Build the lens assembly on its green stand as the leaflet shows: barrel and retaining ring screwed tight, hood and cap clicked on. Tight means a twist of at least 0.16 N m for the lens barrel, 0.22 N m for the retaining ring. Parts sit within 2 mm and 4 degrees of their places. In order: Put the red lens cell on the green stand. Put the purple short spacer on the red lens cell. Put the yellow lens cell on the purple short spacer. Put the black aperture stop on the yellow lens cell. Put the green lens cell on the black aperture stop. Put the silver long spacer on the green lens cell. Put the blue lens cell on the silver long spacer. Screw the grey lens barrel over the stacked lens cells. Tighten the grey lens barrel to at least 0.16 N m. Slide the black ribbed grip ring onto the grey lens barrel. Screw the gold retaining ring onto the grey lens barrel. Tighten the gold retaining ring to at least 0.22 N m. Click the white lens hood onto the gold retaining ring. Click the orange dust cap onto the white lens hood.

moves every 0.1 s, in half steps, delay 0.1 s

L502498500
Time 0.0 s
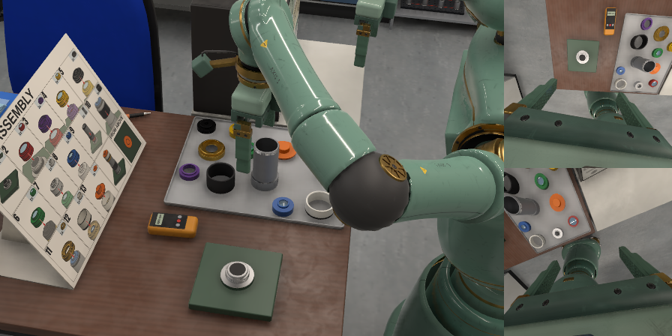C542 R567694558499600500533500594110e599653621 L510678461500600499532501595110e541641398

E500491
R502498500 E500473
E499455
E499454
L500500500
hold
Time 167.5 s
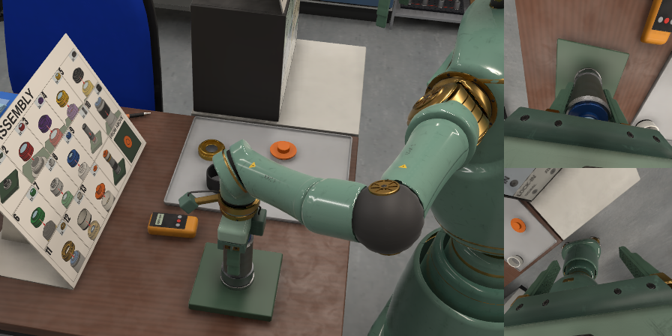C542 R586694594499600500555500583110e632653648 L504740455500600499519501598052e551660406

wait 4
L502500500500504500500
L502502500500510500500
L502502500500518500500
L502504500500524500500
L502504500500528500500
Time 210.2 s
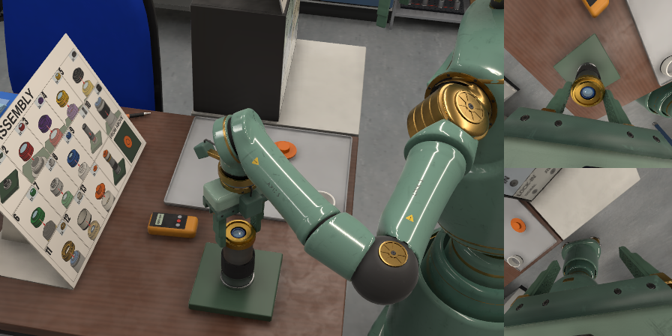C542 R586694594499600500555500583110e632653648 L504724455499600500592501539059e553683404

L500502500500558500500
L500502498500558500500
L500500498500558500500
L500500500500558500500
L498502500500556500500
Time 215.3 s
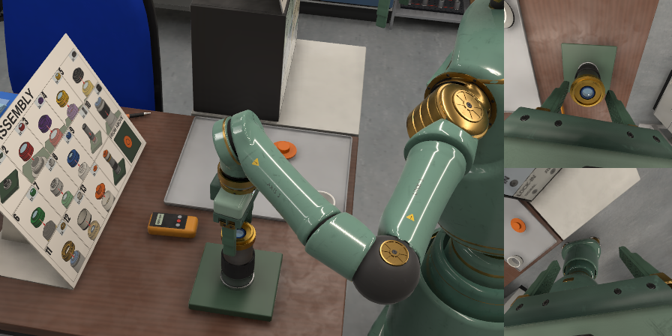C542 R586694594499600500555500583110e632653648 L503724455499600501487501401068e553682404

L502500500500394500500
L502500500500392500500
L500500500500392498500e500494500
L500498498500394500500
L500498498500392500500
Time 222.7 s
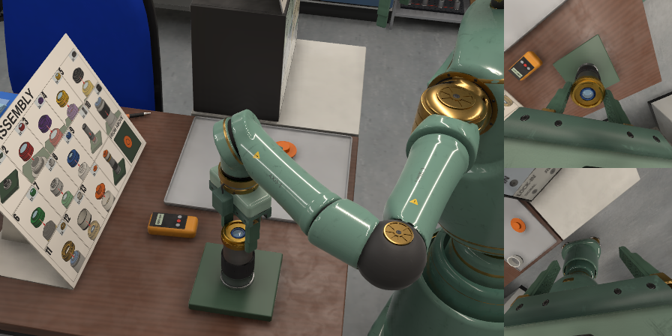C542 R586694594499600500555500583110e632653648 L503725455500600500552501414058e553675403

L496502499500552502500
L496502499500554500500
L496502499500554500500
L496502499500554502500
L496502499502554502500
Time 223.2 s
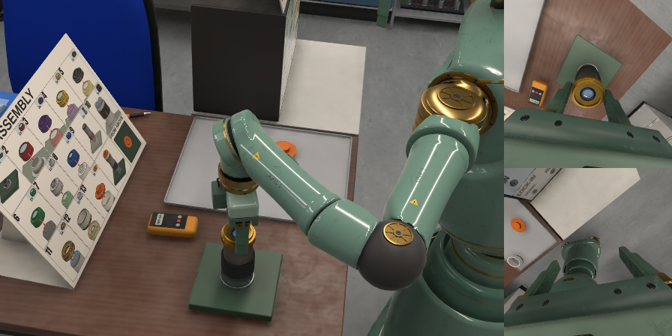C542 R586694594499600500555500583110e632653648 L503725455500600501504501400058e553675403

L496502499502552502500
L496502499500552500500
L496502499500554500500
L496502499500554502500
L496502501502554502500
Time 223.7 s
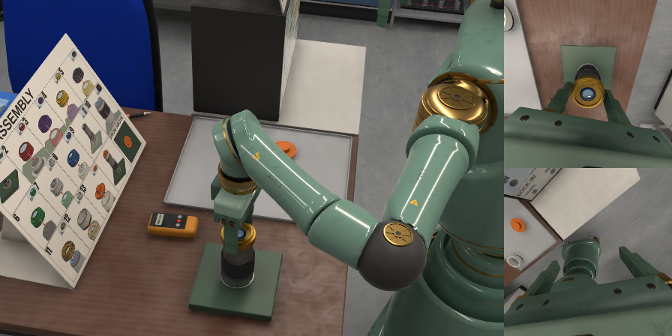C542 R586694594499600500555500583110e632653648 L503725455501600501456501410059e553675403

L496502501502554502500
L496502501500554500500
L496502501500552500500
L498502502500552502500
L498502502502554502500
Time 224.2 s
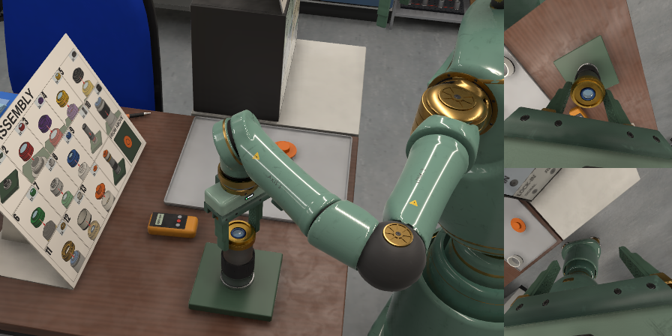C542 R586694594499600500555500583110e632653648 L503725455501600500416501446059e553675403

L498502502502554500500
L498502502500552500500
L498502502500548500500
L498502502500538500500
L498502502502526500500
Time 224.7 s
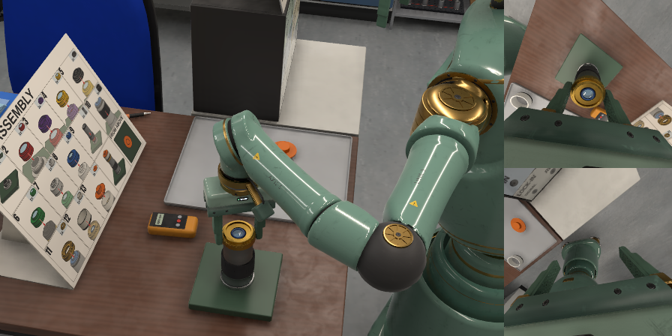C542 R586694594499600500555500583110e632653648 L503725455501600500401501485058e553676403

L498502502502514500500
hold
hold
hold
L500500500500500500500
hold
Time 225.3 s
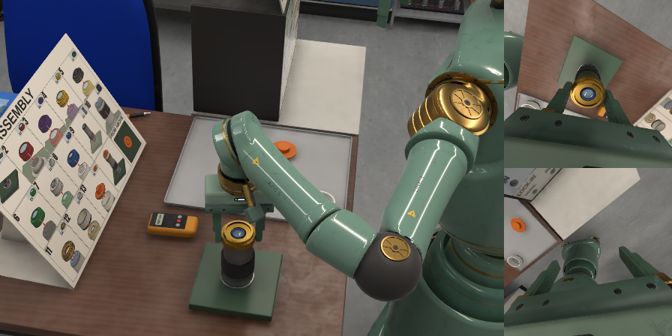C542 R586694594499600500555500583110e632653648 L503725455501600501400501494058e553681403

hold
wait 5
L500500500500500500515
L500500500500500500510
hold
hold
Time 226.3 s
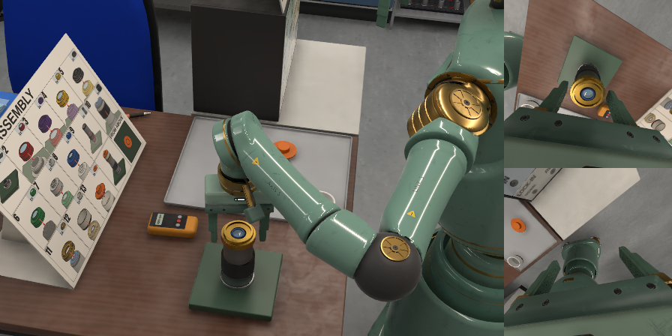C542 R586694594499600500555500583110e632653648 L503725456501600501400501494068e553681403

L502498498500496500500
L500500500500482500500
L500502502500462500500
L500500502500432500500
L500498500500404500500
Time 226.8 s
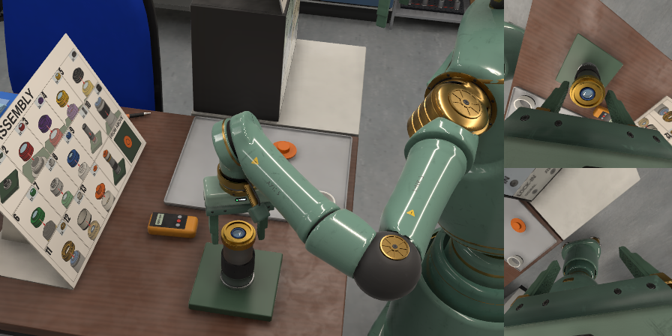C542 R586694594499600500555500583110e632653648 L503725456501600501406501465068e553680403

L500498498500394500500e500494500
L500500500500392500500
L500500500500392500500
L502498500500392500500e498498498
L502498500500392500500
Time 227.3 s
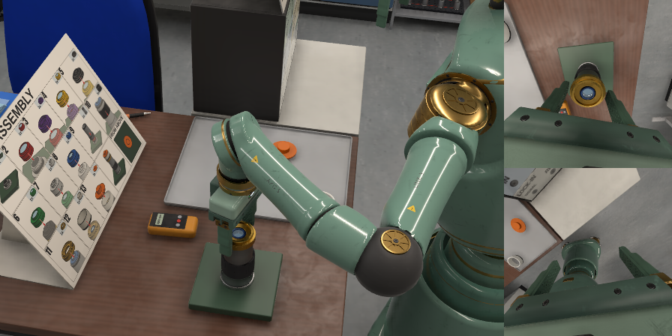C542 R586694594499600500555500583110e632653648 L503725455500600501471501404068e553678403

L500498500500392500500
L500500498500394500500
L502500500500394500500e500496500
L502500500500392500500
L500498500500392500500
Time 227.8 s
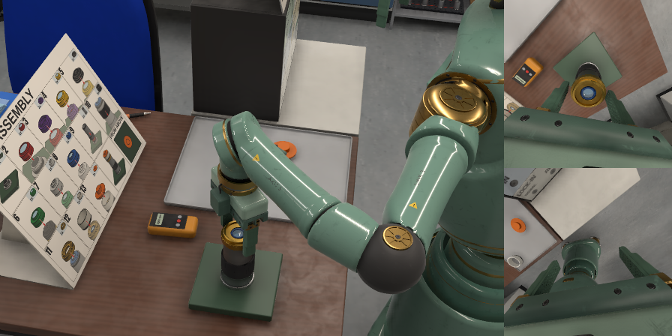C542 R586694594499600500555500583110e632653648 L503725455499600501574501433068e554676403

L502498500500392498500e500496498
L502498500500392498500
L500500498500394500500
L500502498500394500500
L500500500500392500500e498498502
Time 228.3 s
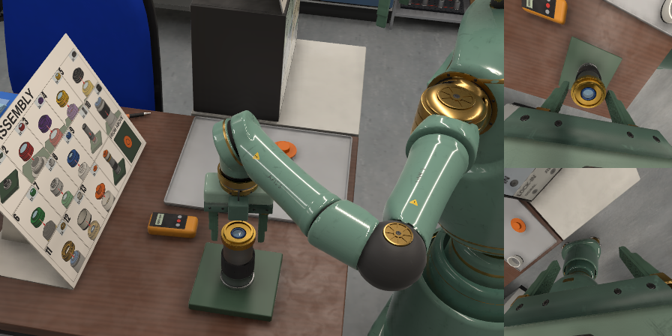C542 R586694594499600500555500583110e632653648 L503725455499600500598501518068e554674403

L502498500500392500500
L502498500500392500500
L500500500500392498500
L500500500500394498500e498500500
L500498500500392500500
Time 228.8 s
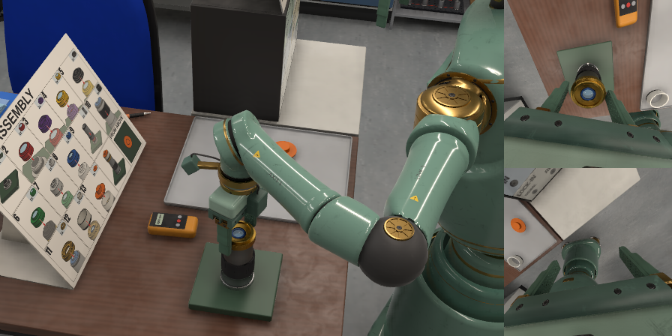C542 R586694594499600500555500583110e632653648 L504725455500600499535501594068e553673403

L500498500500392500500
L502500500500394500500
L502498500500396500500
L502498500502406500500e502496500
L500498498502434500500
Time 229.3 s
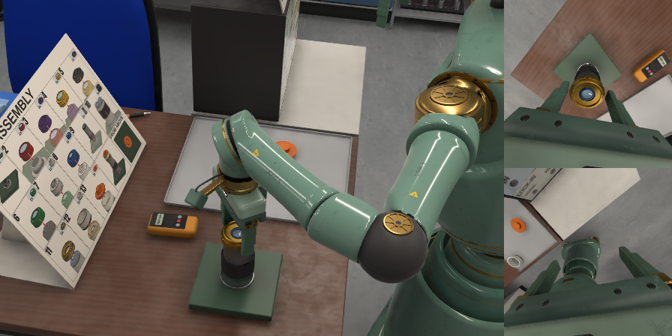C542 R586694594499600500555500583110e632653648 L504725456501600500440501580068e554670403

L500498498500464500500
L500498500500484500500
hold
hold
L502500498500502500496
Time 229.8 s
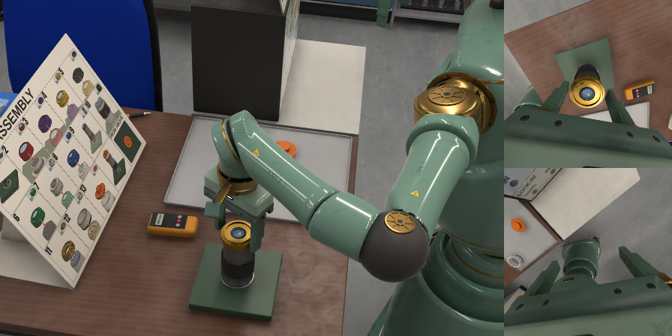C542 R586694594499600500555500583110e632653648 L503725456501600500422500562068e554670403

hold
L500500500500500502496
L500500500
L500498500500500500496
hold
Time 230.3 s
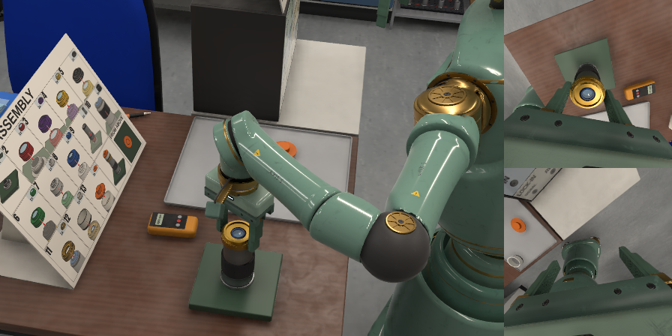C542 R586694594499600500555500583110e632653648 L504725455500600500422500563059e554670403

L500498500500500500496
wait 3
L500498500500502500500
L500500502500512500500
L500502502500524500500
L500502500500538500500
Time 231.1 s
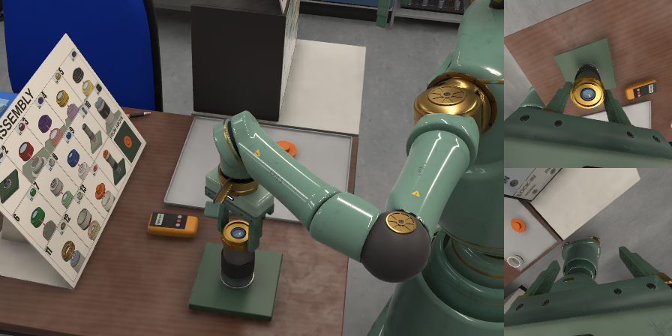C542 R586694594499600500555500583110e632653648 L504725456501600500426500568059e554670403

L500504500500548500500
L500502500500552500500
L500502500500554500500
L500502500500554500500
L500502500500554500500
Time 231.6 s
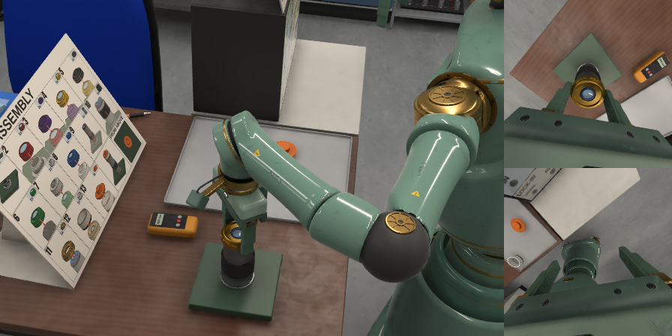C542 R586694594499600500555500583110e632653648 L504725455500600500464500593059e554670403

L500502500500554500500
L500502500500552500500
L500502500500552500500
L500502500500554500500
L500502500500554500500
